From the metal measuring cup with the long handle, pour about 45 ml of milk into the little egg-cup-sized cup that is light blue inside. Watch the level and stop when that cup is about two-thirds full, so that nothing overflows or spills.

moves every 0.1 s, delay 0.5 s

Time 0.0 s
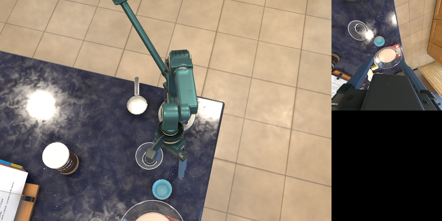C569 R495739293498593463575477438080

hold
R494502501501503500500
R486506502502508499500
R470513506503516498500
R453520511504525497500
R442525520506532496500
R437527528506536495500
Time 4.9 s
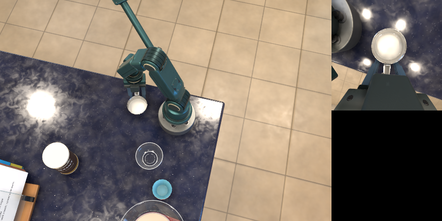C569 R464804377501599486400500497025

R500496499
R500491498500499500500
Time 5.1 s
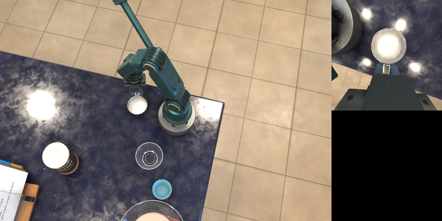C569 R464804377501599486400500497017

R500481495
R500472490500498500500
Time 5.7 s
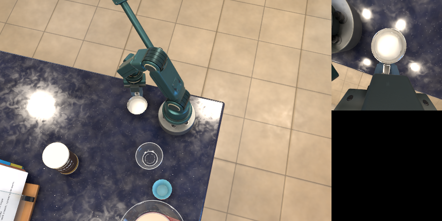C569 R464802377501599486400500496017

R509479440499490500500
R511485438498490500500
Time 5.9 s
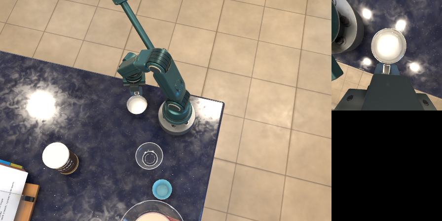C569 R464797375501599487400500495017

R514490438498490499500
R517494438498490499500
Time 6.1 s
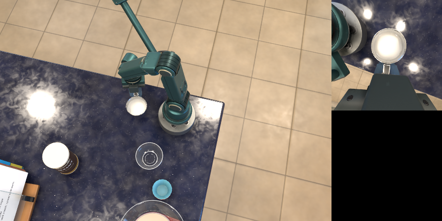C569 R465790369501599487400500491017

R522497439498491497500
R527499439499491496500
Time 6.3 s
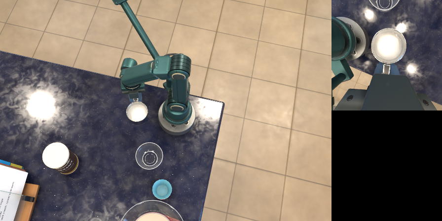C569 R465785359502599488401500485017

R533501441500492493500
R537503443501492492500
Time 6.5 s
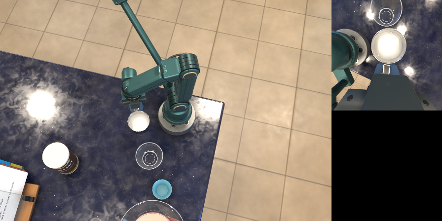C569 R467782348502599488402500479017

R540504447501493491500
R542504452500494492500
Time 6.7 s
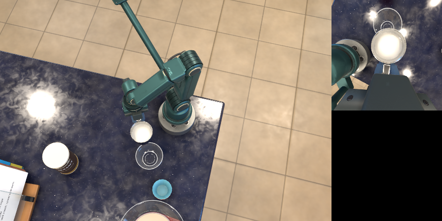C569 R470781337503599488404500473017

R540504460500495494500
R535505469
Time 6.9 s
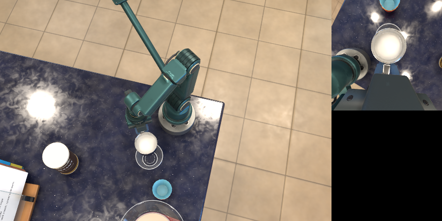C569 R475781327506599489405502468017

R526505478499498498500
R517504486499498498500
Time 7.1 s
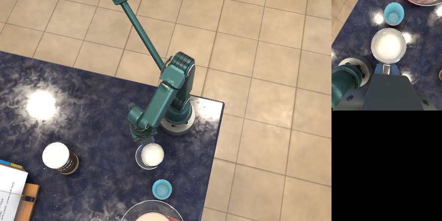C569 R481782317512599491407507463017

R509502492
hold
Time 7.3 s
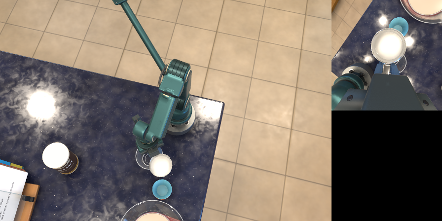C569 R488783309516598492409512460017

hold
hold
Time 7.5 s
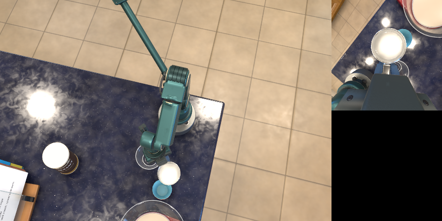C569 R494783304518598493410513458017

R500500500
hold
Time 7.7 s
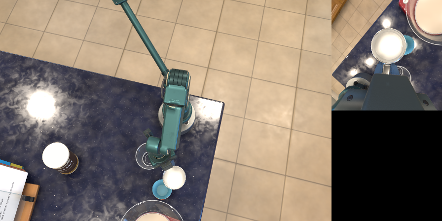C569 R497784301519598493411514457017

hold
R500500500500500499500
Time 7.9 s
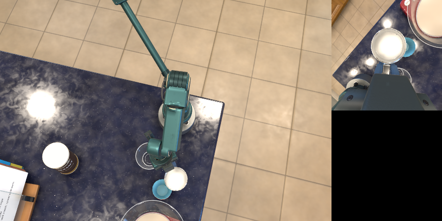C569 R497784301519598493411514457017

R499500499501501497500
R499501499503501494500
